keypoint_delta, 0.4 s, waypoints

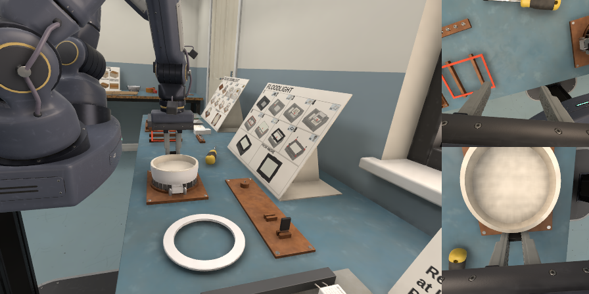R -125 233 647, 0 100 0, -96 0 -27, 18. L -178 98 839, 0 100 0, -10 0 -99, 74. Base. Camera 293, 2 31 95, 100 -6 0

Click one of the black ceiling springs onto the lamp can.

R501510500481500495515499505 L501500501498500498498501498 B500500500
